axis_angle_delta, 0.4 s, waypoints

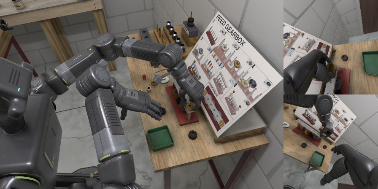R 437 9 210, 0 0 -100, 100 0 0, 96, tips 15 -12 123, 21 106 124, 4 106 125, -13 107 122, -28 104 102. L 635 83 108, 0 0 -100, -66 75 1, 12, tips 15 -28 124, 16 -66 125, 6 -44 71, -9 -40 63, -21 -39 57. Base. Camera 440 -418 782, 2 67 -74, 98 -14 -10

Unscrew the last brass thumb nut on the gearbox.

right position: 0.0 0.0 0.0; rotation: 0.11 -0.98 0.16 0.1
left position: 0.1 0.0 0.0; rotation: 0.00 0.00 1.00 41.4; gripper: 0.0; thumb: 0.1 -1.0 -0.2; index: 0.1 1.2 -0.3; middle: 0.0 0.0 -0.5; ring: -0.1 0.0 -0.4; little: 0.0 0.0 -0.3
base: 0.0 0.0 0.0
